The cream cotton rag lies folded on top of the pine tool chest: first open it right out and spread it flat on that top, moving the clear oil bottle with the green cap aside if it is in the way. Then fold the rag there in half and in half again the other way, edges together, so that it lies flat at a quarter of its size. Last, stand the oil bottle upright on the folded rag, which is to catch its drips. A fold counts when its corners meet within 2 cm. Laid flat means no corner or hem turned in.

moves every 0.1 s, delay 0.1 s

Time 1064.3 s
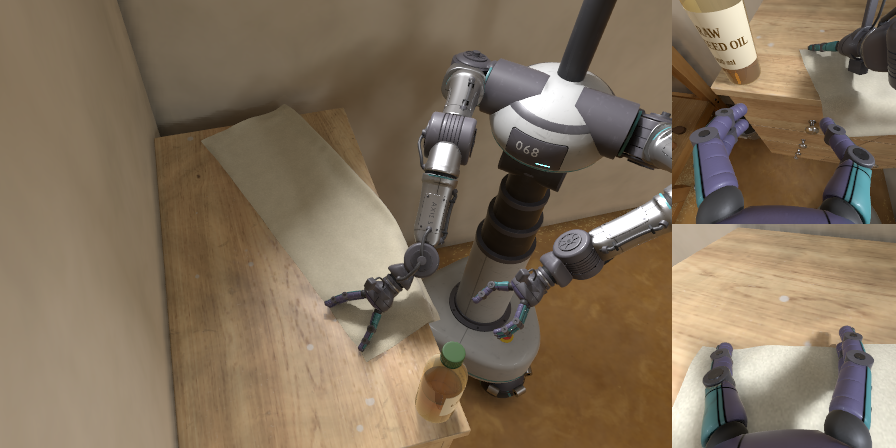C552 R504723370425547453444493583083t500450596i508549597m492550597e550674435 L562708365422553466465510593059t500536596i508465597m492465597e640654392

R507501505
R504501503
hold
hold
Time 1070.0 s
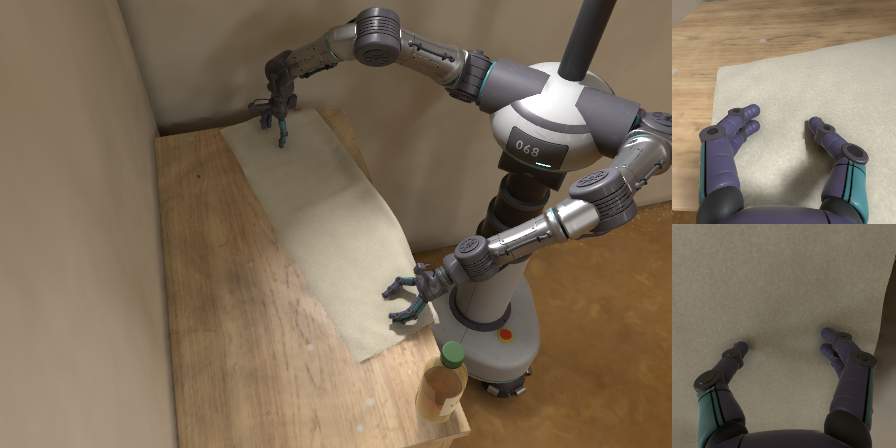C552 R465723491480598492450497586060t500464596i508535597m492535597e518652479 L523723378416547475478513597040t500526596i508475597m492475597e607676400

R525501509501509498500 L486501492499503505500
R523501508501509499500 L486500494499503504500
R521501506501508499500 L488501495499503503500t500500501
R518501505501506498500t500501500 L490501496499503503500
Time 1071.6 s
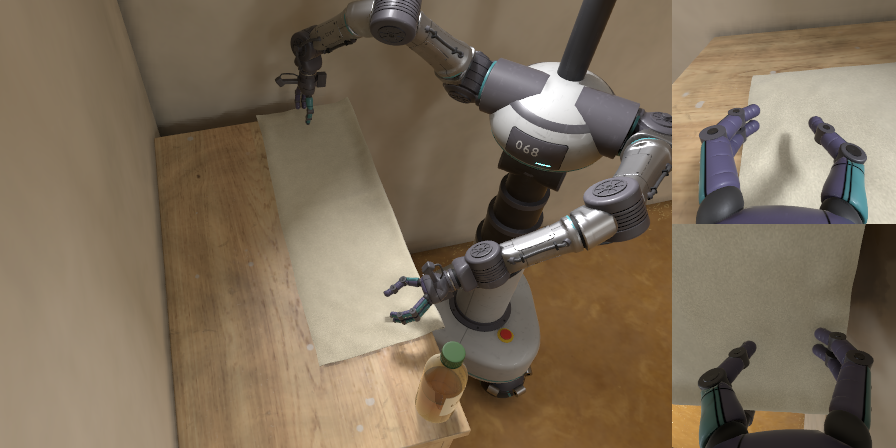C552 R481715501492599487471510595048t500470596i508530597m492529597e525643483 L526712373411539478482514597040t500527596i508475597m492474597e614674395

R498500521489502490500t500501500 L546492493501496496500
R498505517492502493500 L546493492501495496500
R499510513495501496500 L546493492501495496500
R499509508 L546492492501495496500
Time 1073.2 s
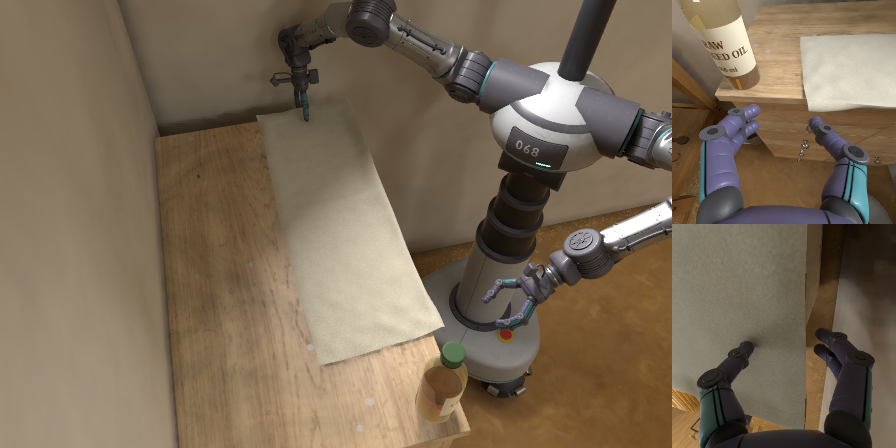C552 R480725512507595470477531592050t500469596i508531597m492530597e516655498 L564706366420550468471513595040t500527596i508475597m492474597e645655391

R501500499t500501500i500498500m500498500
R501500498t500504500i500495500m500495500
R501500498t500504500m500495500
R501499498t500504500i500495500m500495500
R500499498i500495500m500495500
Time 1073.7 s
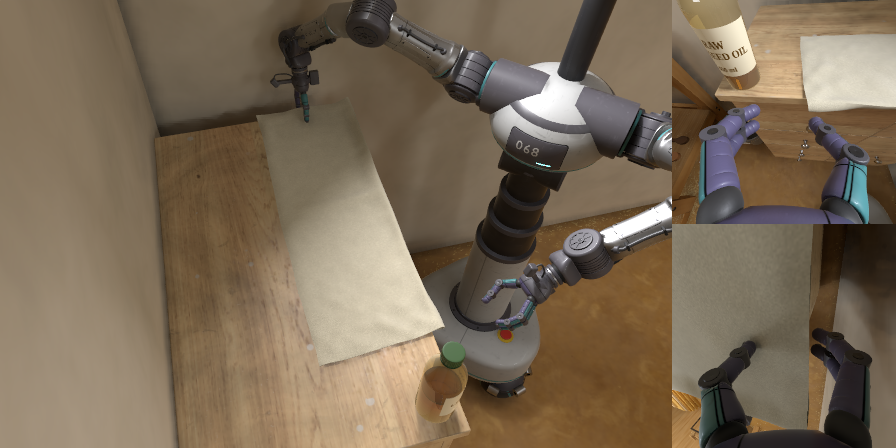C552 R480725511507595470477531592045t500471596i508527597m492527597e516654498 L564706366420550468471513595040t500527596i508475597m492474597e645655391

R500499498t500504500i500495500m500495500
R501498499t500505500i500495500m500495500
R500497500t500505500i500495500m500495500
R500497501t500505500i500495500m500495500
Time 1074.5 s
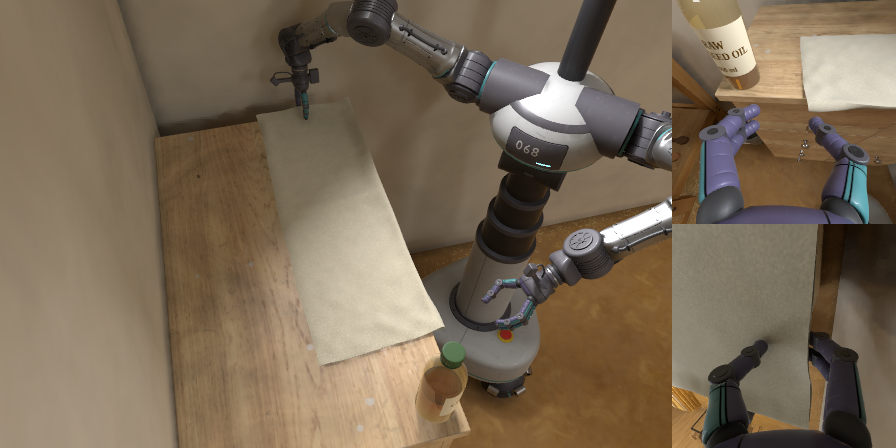C552 R480724511507595470477531592023t500482596i508516597m492516597e516653497 L564706366420550468471513595040t500527596i508475597m492474597e645655391

R500498501t500506500i500495500m500495500
R500498501t500506500i500495500m500495500
Rt500506500i500495500m500495500
Rt500506500i500495500m500495500
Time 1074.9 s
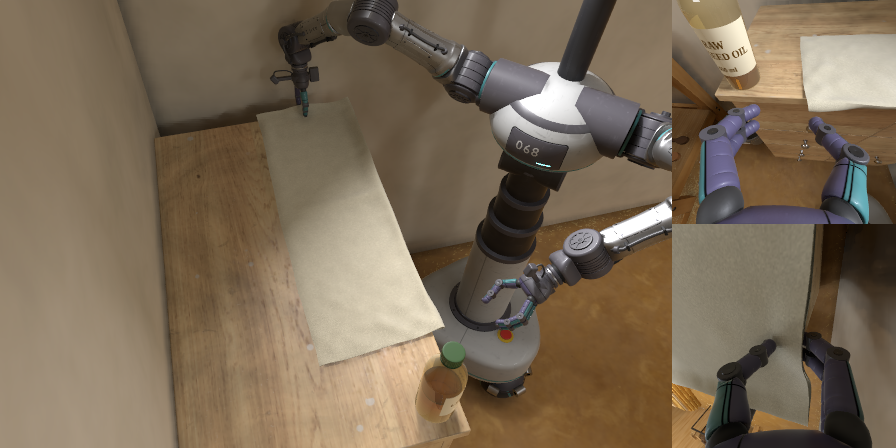C552 R480723511507595470477531592011t500489596i508511597m492510597e516653497 L564706366420550468471513595040t500527596i508475597m492474597e645655391

Rt500506500i500495500m500495500
Rt500506500i500494500m500495500
R500498500t500507499i500494499m500494499
R500492499503500500500t500503498i500498499m500493499
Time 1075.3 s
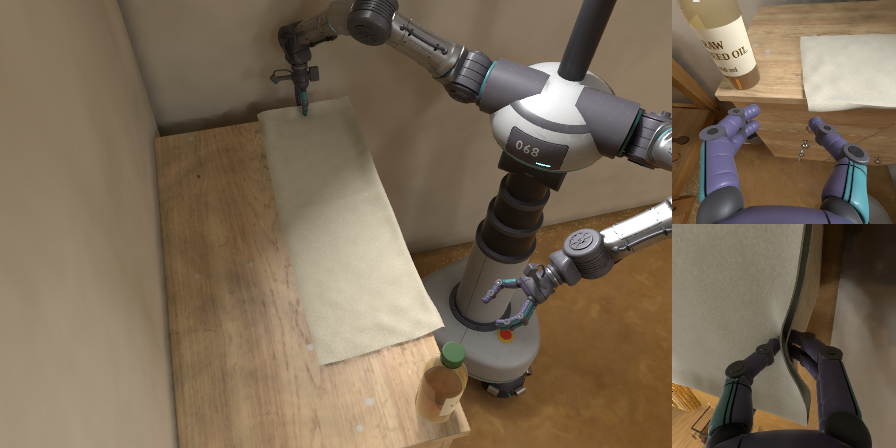C552 R480722511507595470477531592003t500492598i508507598m492507598e516653497 L564706366420550468471513595040t500527596i508475597m492474597e645655391

R499484498506500501500t500503498m500492499
R499474497508500502500m500493499
R500469496509500502500t500516492i500489495m500490494
R500480497506500502500t500526483i500481489m500483488
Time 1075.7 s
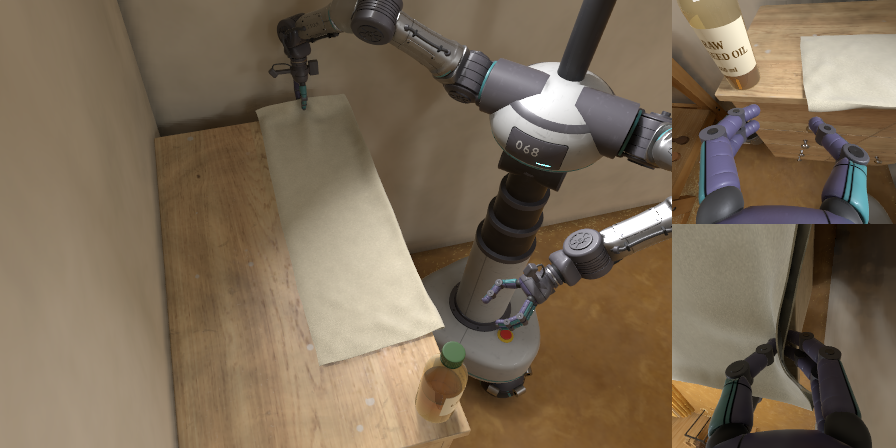C552 R480716511505597478477523594001t500492597i508506597m492503598e519649493 L564706366420550468471513595040t500527596i508475597m492474597e645655391

R500494499t500531474i500475484m500477482
R500499500
Rt500529476
Rm500477484
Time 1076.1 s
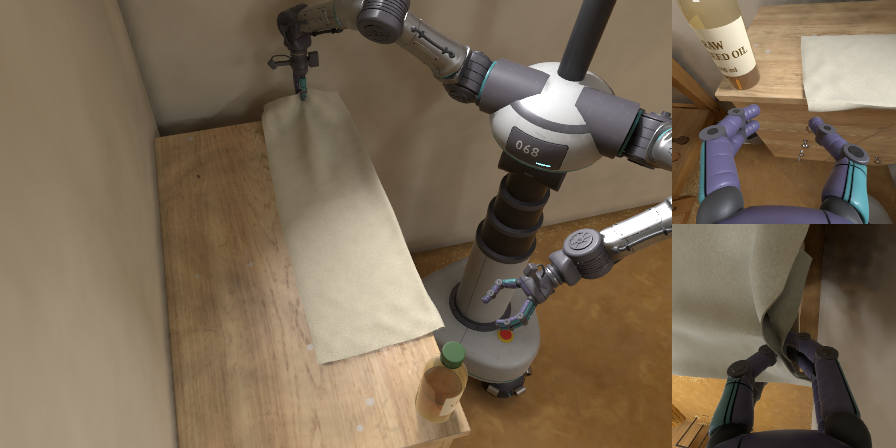C552 R480710510504598483476518596000t500495596i508503596m492503597e521646489 L564706366420550468471513595040t500527596i508475597m492474597e645655391

hold
R500493499502500501500
R499480497503500503500
R499468495504501504500 L501500500
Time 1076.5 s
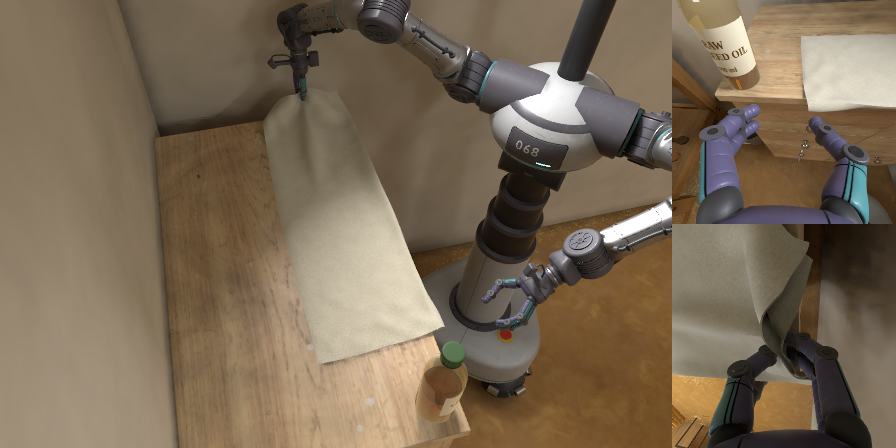C552 R480709510503599484476516596000t500495596i508503596m492503597e521646488 L564706366420550468471513595040t500527596i508475597m492474597e645655391

R499461494505501505500e513489483
R499457494506500506500e514490482
R498454493506500506500
R498452492506500507500
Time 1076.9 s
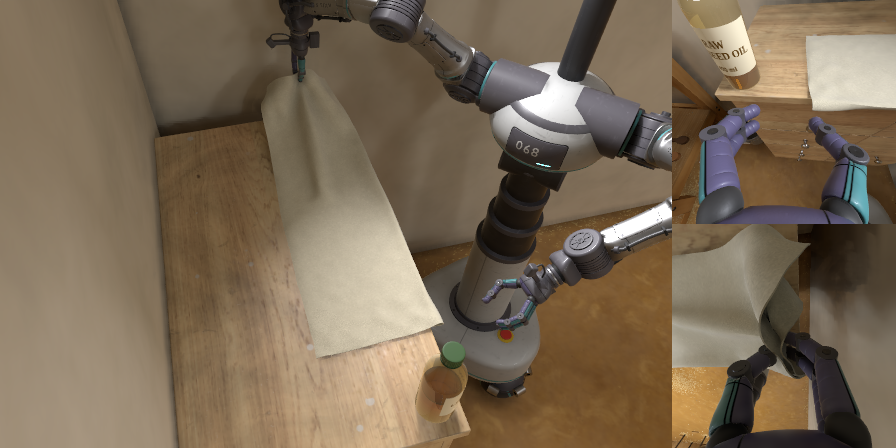C552 R479693507495600492476507597000t500495596i508503596m492503597e527641482 L564706366420550468471513595040t500527596i508475597m492474597e645655391

R498452492507500507500i500479486
R498454493507501506500e509496491
R499456494506501506500e504499493
R499460494505500506500
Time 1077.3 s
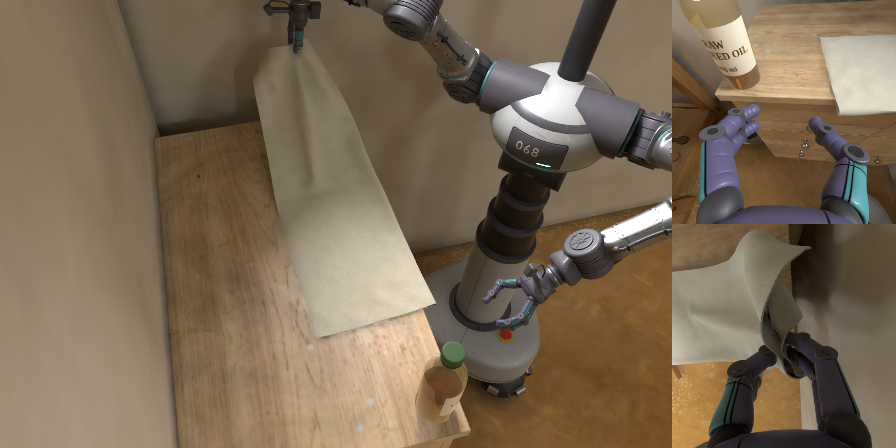C552 R478672504485599502477495597000t500495596i508503596m492503597e533637477 L564706366420550468471513595040t500527596i508475597m492474597e645655391

R499465494505500505500
R499475496503500503500
hold
R500498500
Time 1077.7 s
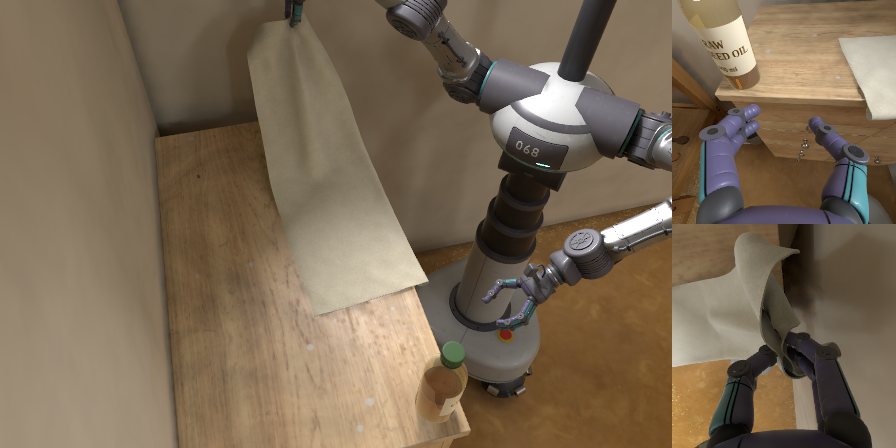C552 R477657502478597509477486596000t500495596i508503596m492503597e534637478 L564706366420550468471513595040t500527596i508475597m492474597e645655391

hold
hold
hold
hold
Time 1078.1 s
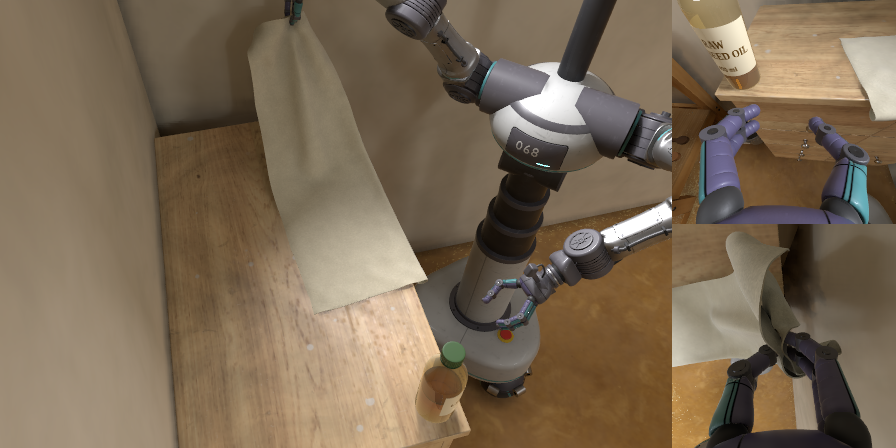C552 R477656501478597509477486596000t500495596i508503596m492503597e534636478 L564706366420550468471513595040t500527596i508475597m492474597e645655391

hold
hold
hold
hold
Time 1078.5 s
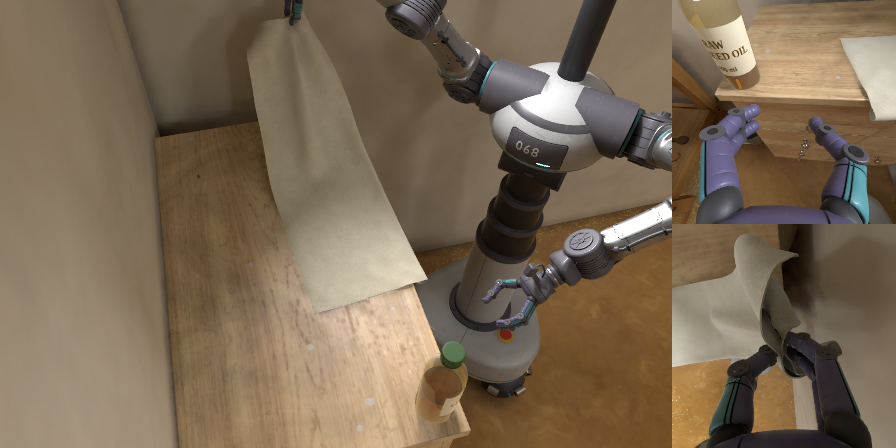C552 R477656501478597509477486596000t500495596i508503596m492503597e534636478 L564706366420550468471513595040t500527596i508475597m492474597e645655391

hold
hold
hold
R503497489501495501500
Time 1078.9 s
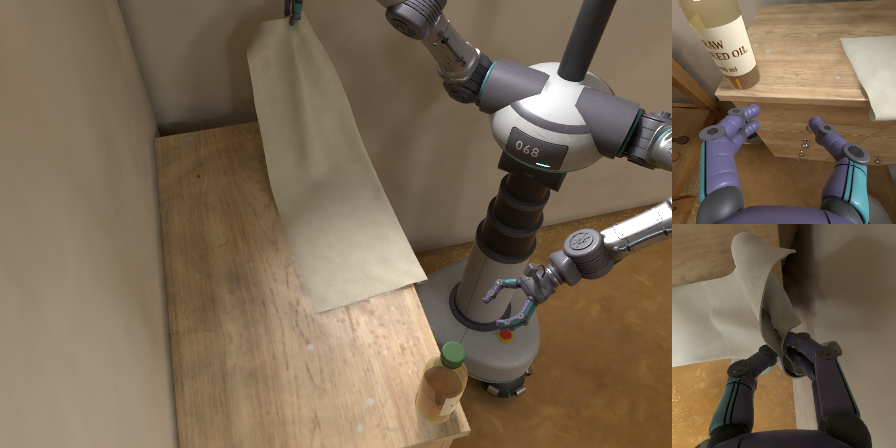C552 R477656501478597509477486596000t500495596i508503596m492503597e534636478 L564706366420550468471513595040t500527596i508475597m492474597e645655391

R506493476500491501500
R510490464499494500500
R513491456498498499500
R515493452497500498500
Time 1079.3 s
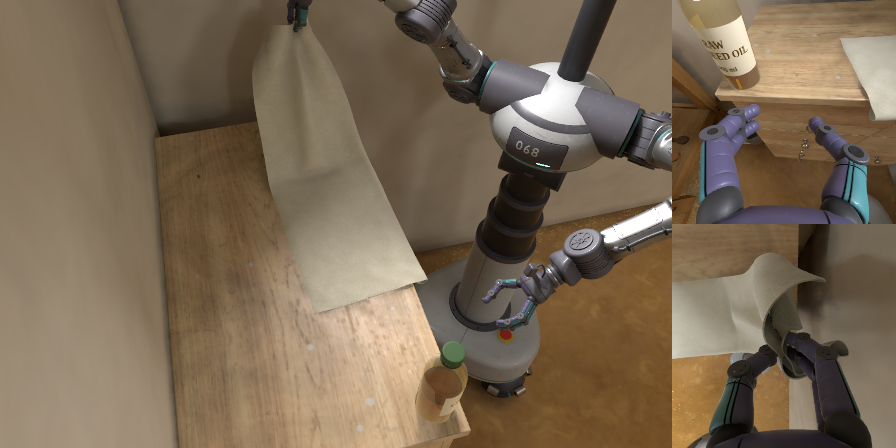C552 R480653489477597506469487594000t500495596i508503596m492503597e537636473 L564706366420550468471513595040t500527596i508475597m492474597e645655391

R516495450496500498500
R515499451496499497500
R515505453496499496500
R515513455497500496500
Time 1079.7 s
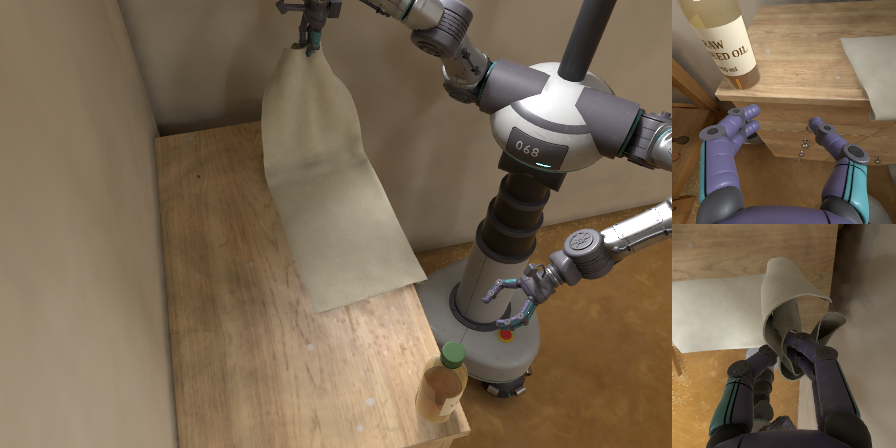C552 R487652467481598501468493594000t500495596i508503596m492503597e543637464 L564706366420550468471513595040t500527596i508475597m492474597e645655391

R515520457499500495500
R514526460500500494500
R512530462500500494500
R512533465500500494500
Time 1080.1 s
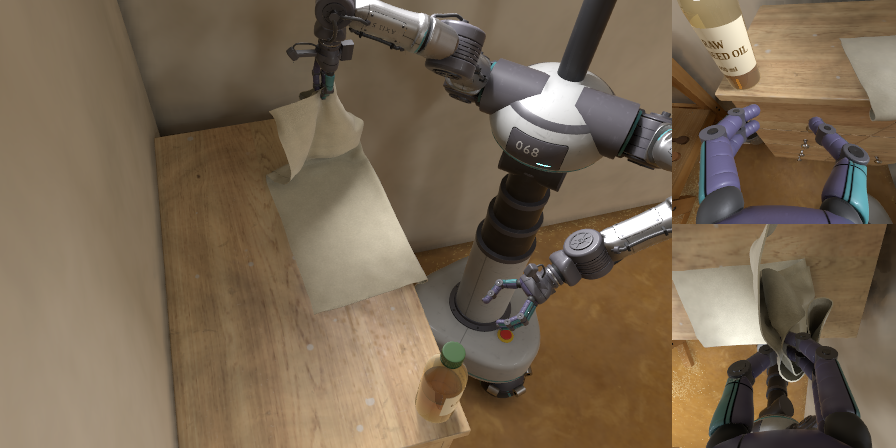C552 R493662448489599500468497595000t500495596i508503596m492503597e548641454 L564706366420550468471513595040t500527596i508475597m492474597e645655391

R512533467501500493500
R510530471501500494500e504511489
R507525477500500495500
R505513487
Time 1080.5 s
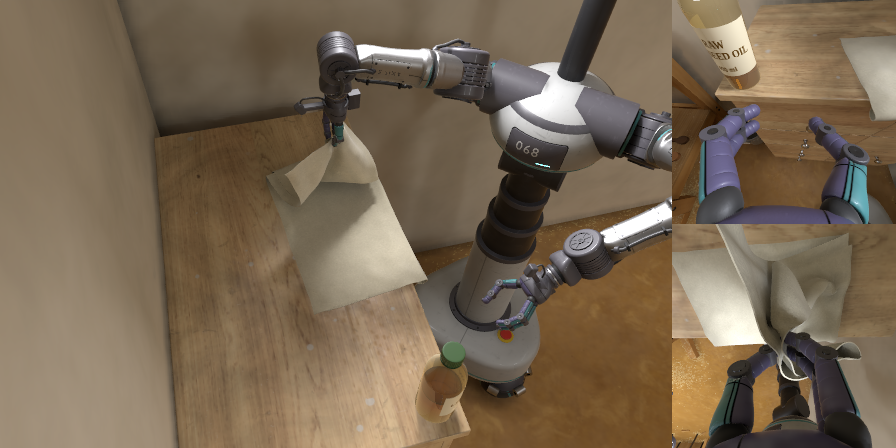C552 R498677434498600501468499595000t500495596i508503596m492503597e551648447 L564706366420550468471513595040t500527596i508475597m492474597e645655391

hold
hold
hold
hold
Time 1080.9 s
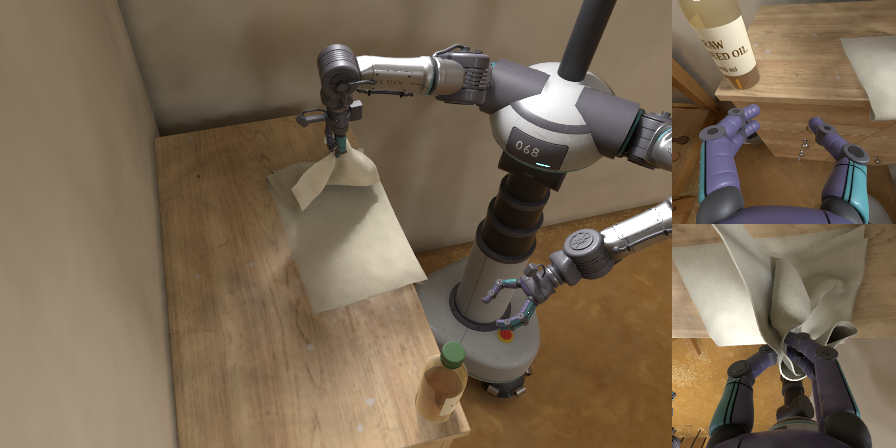C552 R499679432499600500468499595000t500495596i508503596m492503597e551649445 L564706366420550468471513595040t500527596i508475597m492474597e645655391

hold
hold
R500499501
hold
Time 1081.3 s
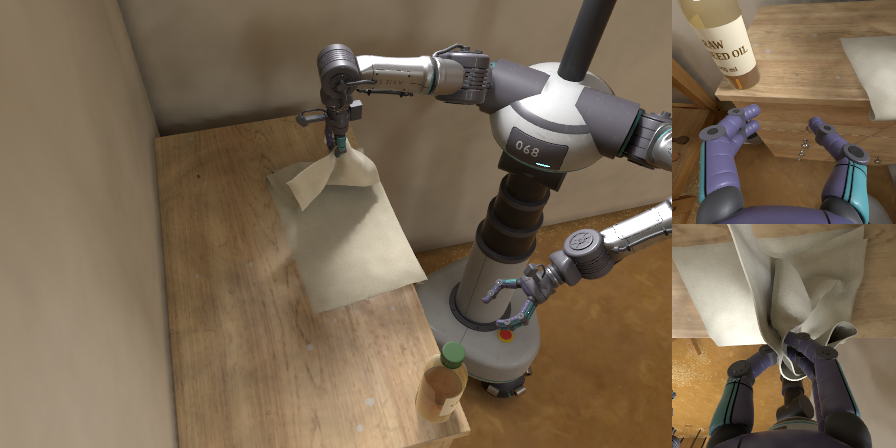C552 R499679432499600500468499595000t500495596i508503596m492503597e551649445 L564706366420550468471513595040t500527596i508475597m492474597e645655391

hold
hold
hold
hold
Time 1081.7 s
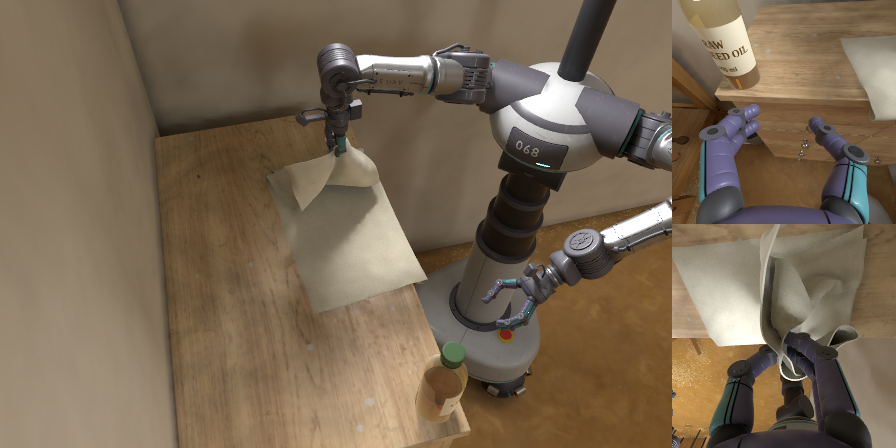C552 R499678432499600500468499595000t500495596i508503596m492503597e551649446 L564706366420550468471513595040t500527596i508475597m492474597e645655391

hold
hold
hold
hold
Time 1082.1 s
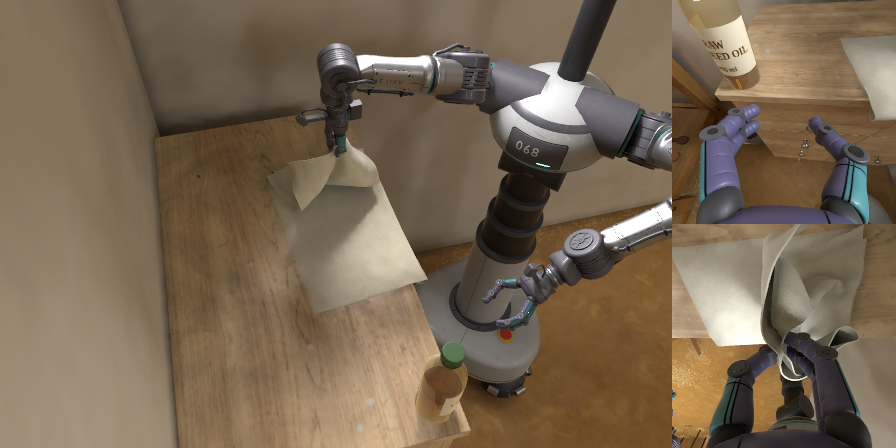C552 R499678432499600500468499595000t500495596i508503596m492503597e551649446 L564706366420550468471513595040t500527596i508475597m492474597e645655391

hold
hold
hold
hold
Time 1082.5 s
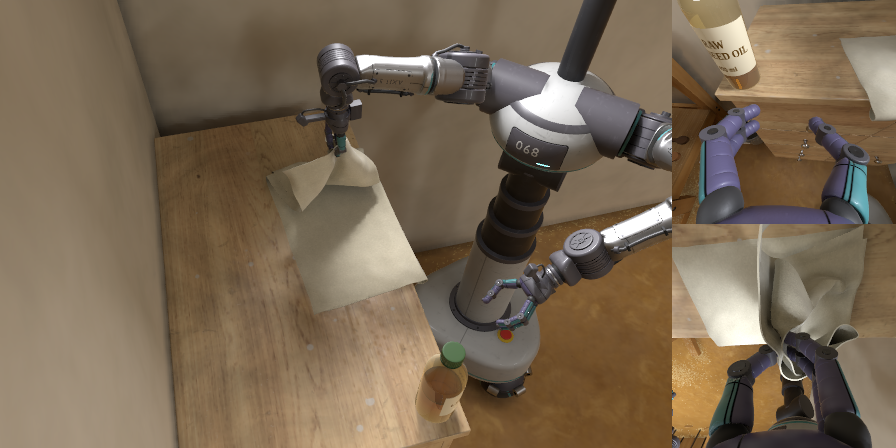C552 R499678432499600500468499595000t500495596i508503596m492503597e551649446 L564706366420550468471513595040t500527596i508475597m492474597e645655391

hold
hold
hold
hold
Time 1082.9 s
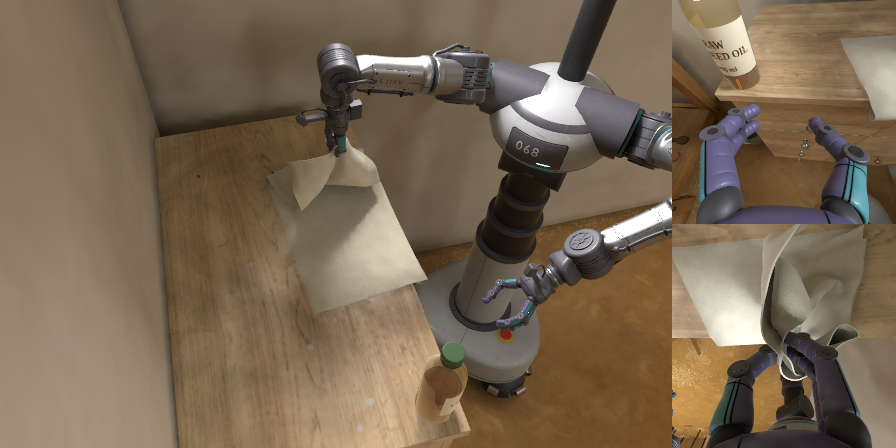C552 R499678432499600500468499595000t500495596i508503596m492503597e551649446 L564706366420550468471513595040t500527596i508475597m492474597e645655391

hold
hold
hold
hold
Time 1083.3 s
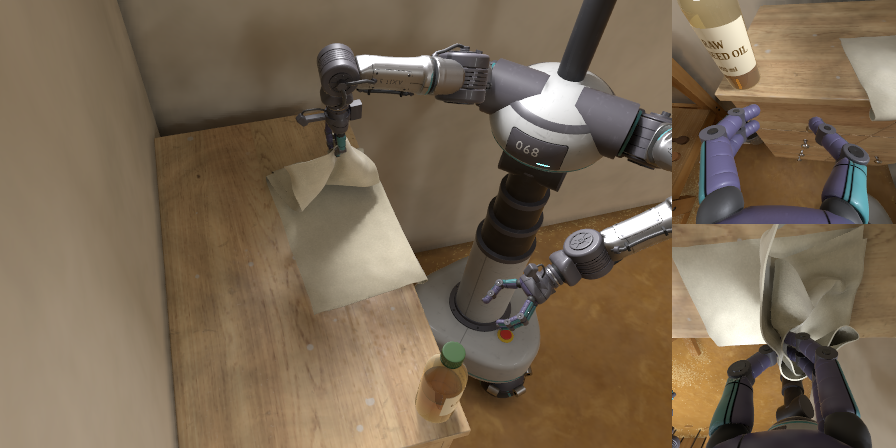C552 R499678432499600500468499595000t500495596i508503596m492503597e551649446 L564706366420550468471513595040t500527596i508475597m492474597e645655391

hold
hold
hold
hold
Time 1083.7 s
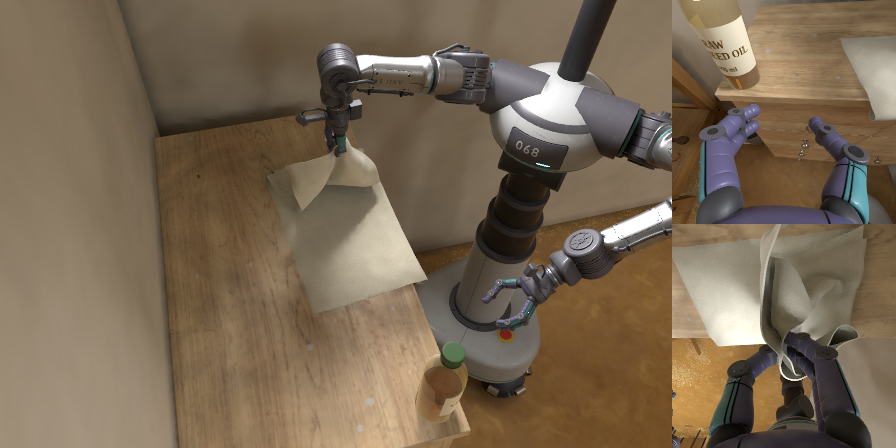C552 R499678432499600500468499595000t500495596i508503596m492503597e551649446 L564706366420550468471513595040t500527596i508475597m492474597e645655391

hold
hold
hold
R500488501499500501500
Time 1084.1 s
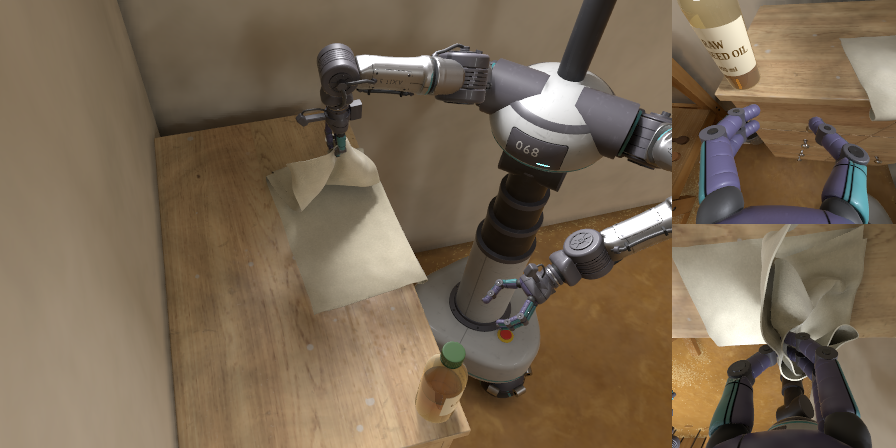C552 R499678432499600500468499595000t500495596i508503596m492503597e551649446 L564706366420550468471513595040t500527596i508475597m492474597e645655391

R500475502498500503500e500486511
R500465503496500507500e503483514
R500460504495500509500
R501463503496500509500
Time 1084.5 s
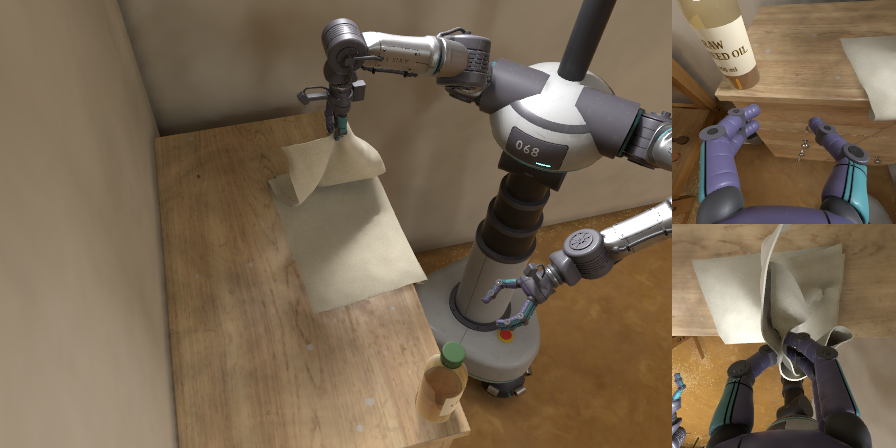C552 R499667433492600496467501595000t500495596i508503596m492503597e552644449 L564706366420550468471513595040t500527596i508475597m492474597e645655391

R501471500497500508500
R503487492497500506500
R506502485
R507512482
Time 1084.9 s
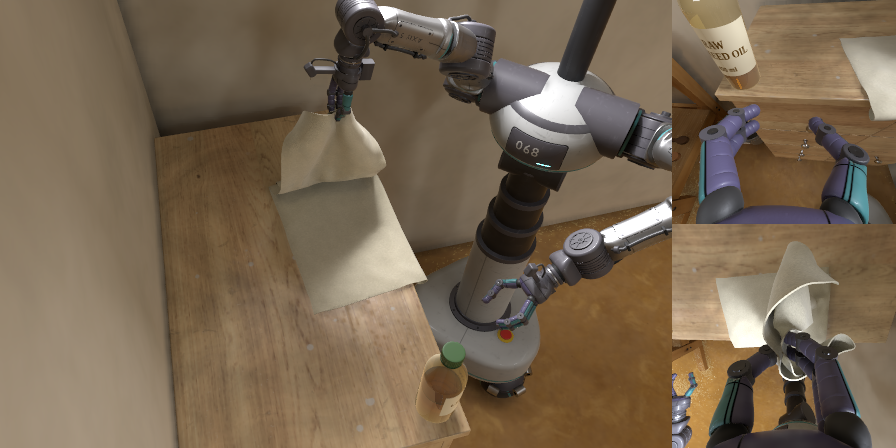C552 R499657431482598491467502594000t500495596i508503596m492503597e553641452 L564706366420550468471513595040t500527596i508475597m492474597e645655391

R506515482501500499500
R504510489
hold
hold
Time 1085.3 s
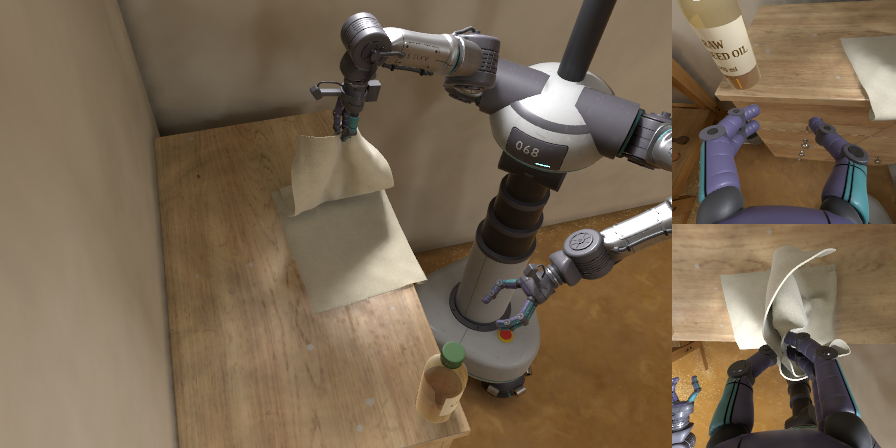C552 R502662425482598492467501595000t500495596i508503596m492503597e555644449 L564706366420550468471513595040t500527596i508475597m492474597e645655391

hold
hold
hold
R494489517500500501500
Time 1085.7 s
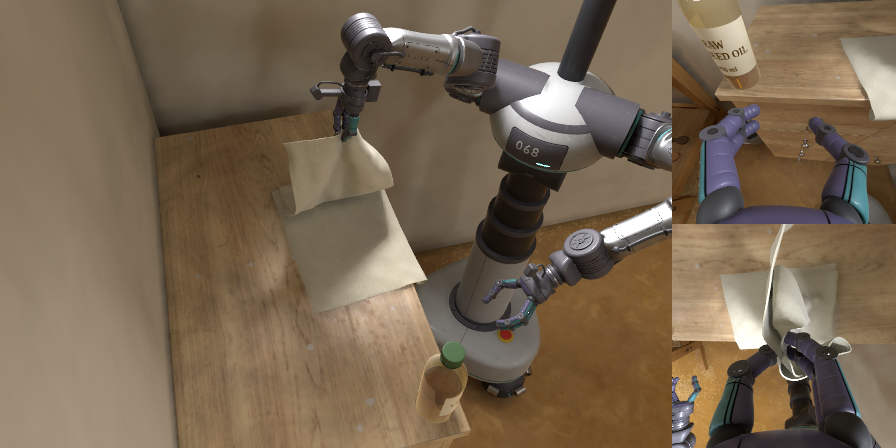C552 R502662425482598492467501595000t500495596i508503596m492503597e555644449 L564706366420550468471513595040t500527596i508475597m492474597e645655391

R489479533500500502500
R489480534501500503500
R491485527501500503500
R492488524501500503500
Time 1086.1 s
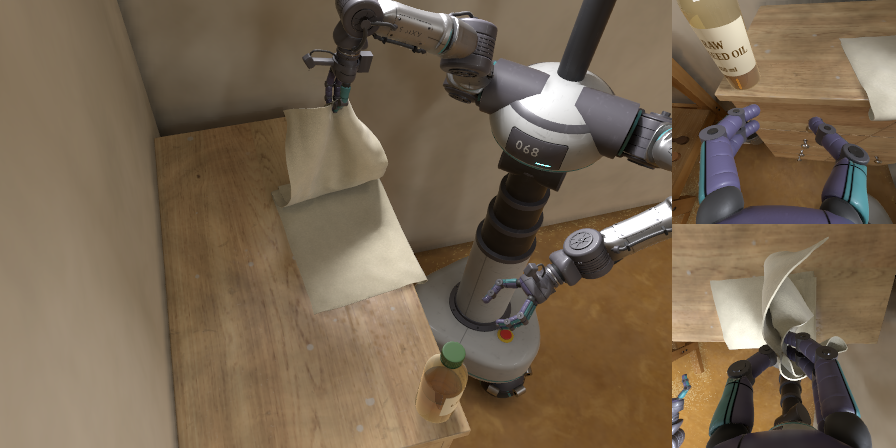C552 R497655437479598493467500595000t500495596i508503596m492503597e554640453 L564706366420550468471513595040t500527596i508475597m492474597e645655391

R491488526
R488488533501501502500
R487490537502501503500
R491497526502500501500
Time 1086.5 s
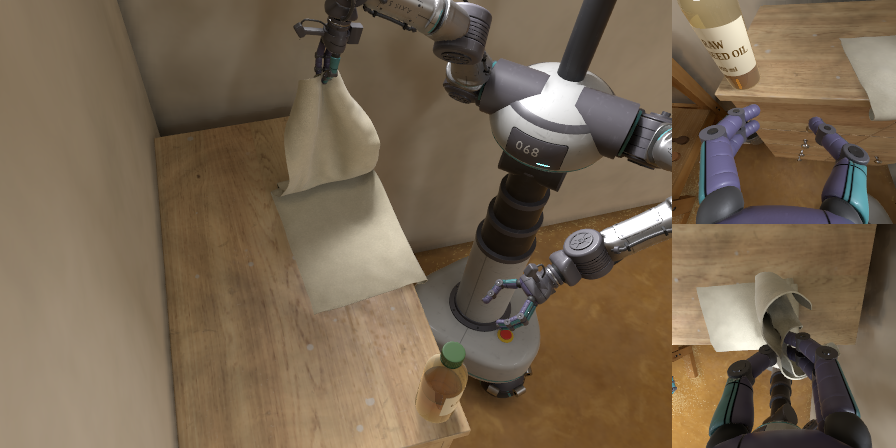C552 R493650450476597495468497595000t500495596i508503596m492503597e551637458 L564706366420550468471513595040t500527596i508475597m492474597e645655391

R498505507501500499500
R505512485500500497500
R511517469499500495500
R514522462499500493500
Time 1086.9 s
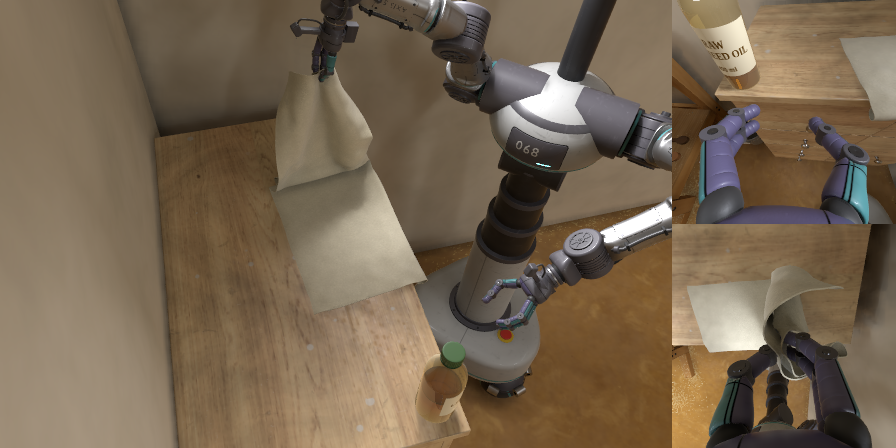C552 R493653450478598496468497595000t500495596i508503596m492503597e551637459 L564706366420550468471513595040t500527596i508475597m492474597e645655391

R514528460500499492500
R513532461501500491500
R512534463502500491500
R511532469502500493500
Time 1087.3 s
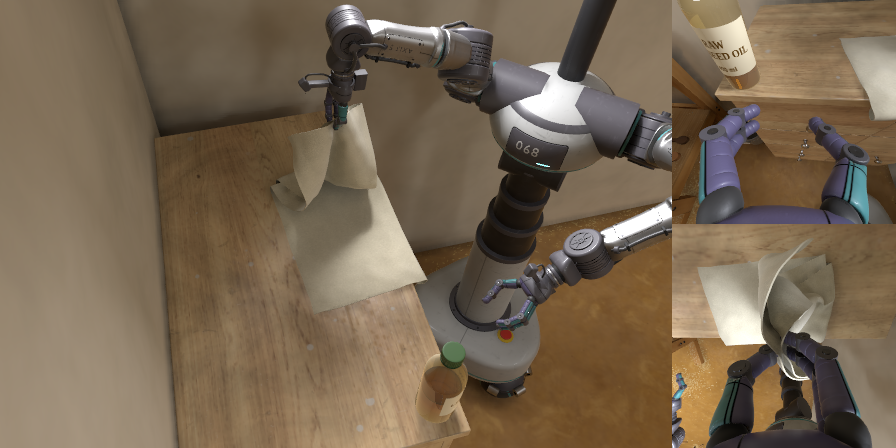C552 R499666433491600497468500595000t500495596i508503596m492503597e552643451 L564706366420550468471513595040t500527596i508475597m492474597e645655391

R509527475501500496500
R505515486500500498500
R502504496
hold
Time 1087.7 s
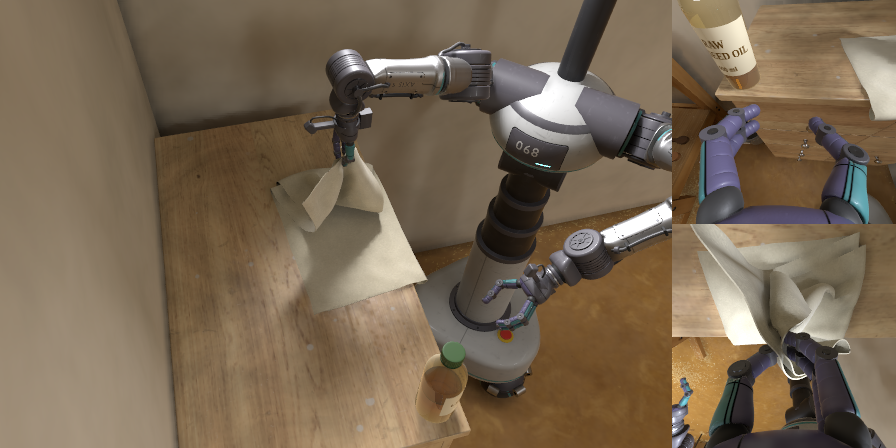C552 R502676424497600498468501595000t500495596i508503596m492503597e553648446 L564706366420550468471513595040t500527596i508475597m492474597e645655391

hold
hold
hold
hold
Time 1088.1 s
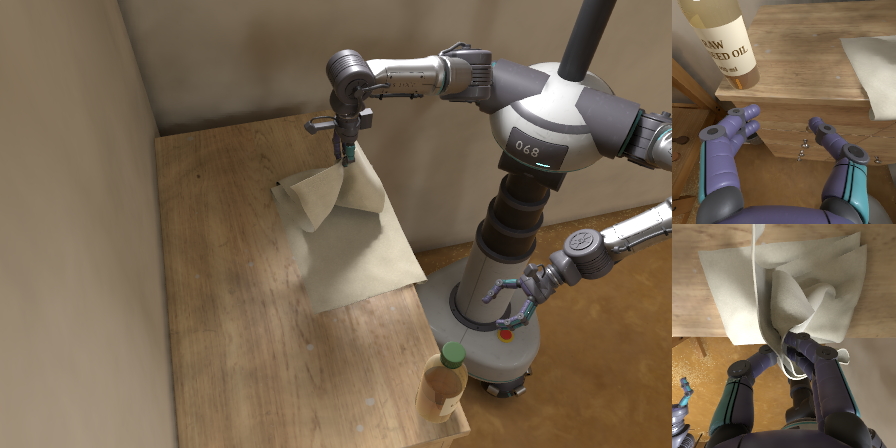C552 R502676424497600498468501595000t500495596i508503596m492503597e553648446 L564706366420550468471513595040t500527596i508475597m492474597e645655391

hold
hold
hold
hold
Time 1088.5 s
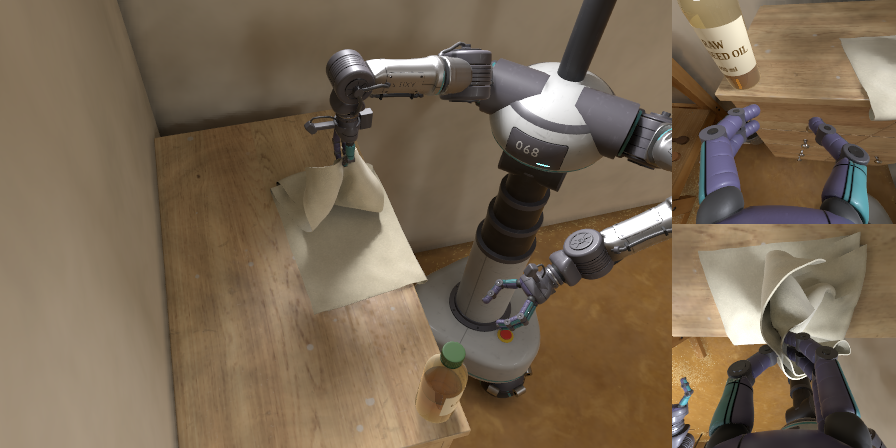C552 R502676424497600498468501595000t500495596i508503596m492503597e553648446 L564706366420550468471513595040t500527596i508475597m492474597e645655391

hold
hold
hold
hold
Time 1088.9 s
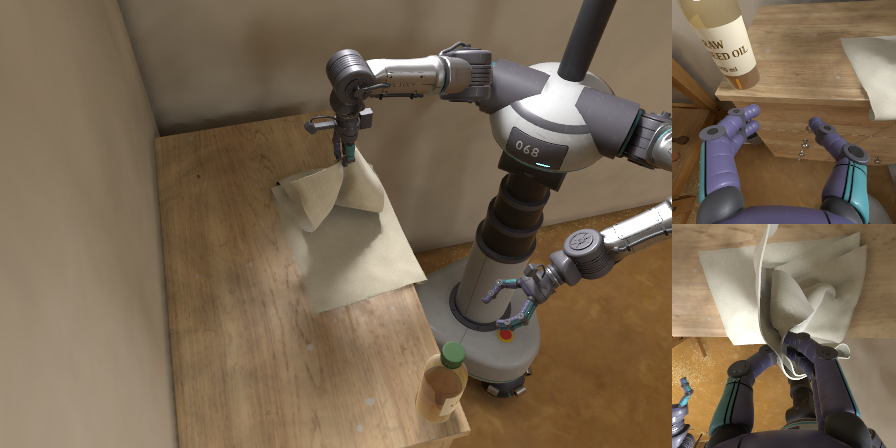C552 R502676424497600498468501595000t500495596i508503596m492503597e553648446 L564706366420550468471513595040t500527596i508475597m492474597e645655391

hold
hold
hold
hold
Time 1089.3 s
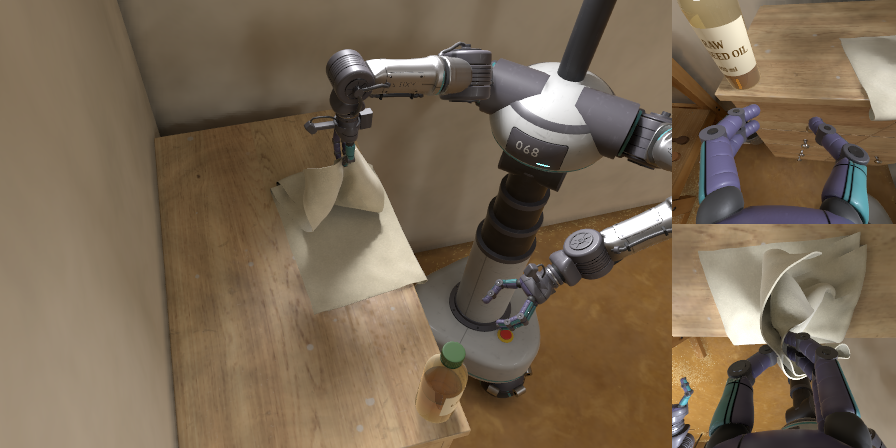C552 R502676424497600498468501595000t500495596i508503596m492503597e553648446 L564706366420550468471513595040t500527596i508475597m492474597e645655391

hold
hold
hold
hold
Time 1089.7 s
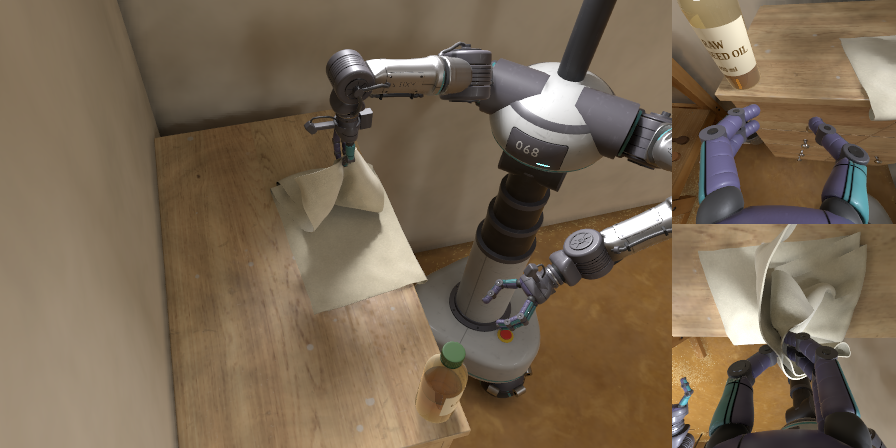C552 R502676424497600498468501595000t500495596i508503596m492503597e553648446 L564706366420550468471513595040t500527596i508475597m492474597e645655391

hold
hold
hold
hold
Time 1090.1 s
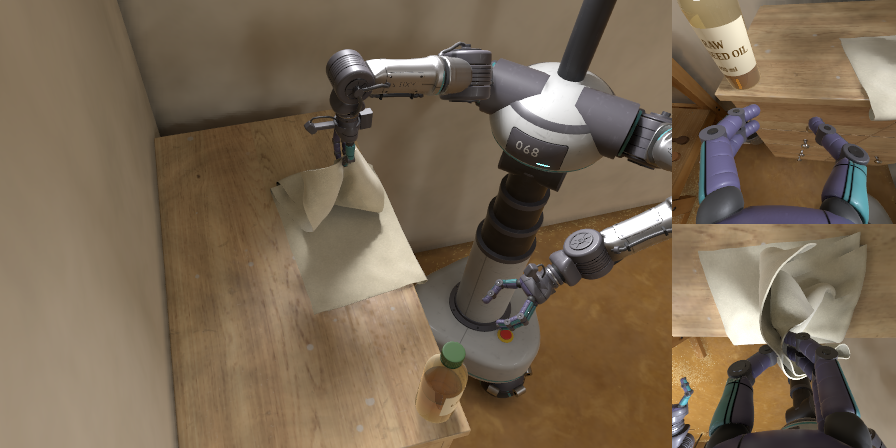C552 R502676424497600498468501595000t500495596i508503596m492503597e553648446 L564706366420550468471513595040t500527596i508475597m492474597e645655391

hold
hold
hold
hold
